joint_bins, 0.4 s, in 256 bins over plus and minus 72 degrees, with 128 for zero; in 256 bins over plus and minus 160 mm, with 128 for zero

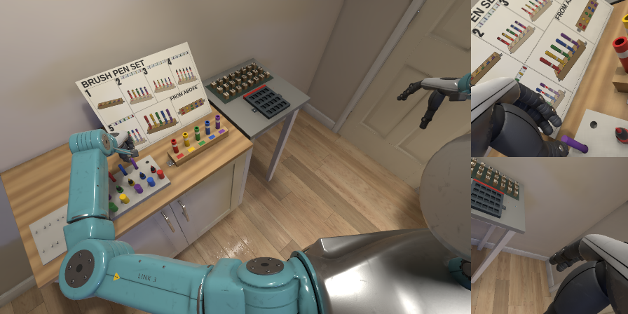R joints 70 49 -26 116 59 -110 39, 484 -296 302, 0 0 -100, 100 0 0, 96, tips 15 -12 123, 21 106 124, 4 106 125. L joints 38 70 -22 72 74 -59 -6, 513 586 105, 0 0 -100, -100 -8 0, 19, tips 15 -30 124, 24 -64 126, 7 -64 125. Torso joints 340. Base. Camera 53 309 742, 56 -11 -82, -10 -99 6

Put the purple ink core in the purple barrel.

128 128 128 128 128 128 128 255 128 128 128 128 128 128 128 128 128 124 126 128 126 127 133 127 25 128 124 128 128 133 128 128 132 128 128 128 128 128
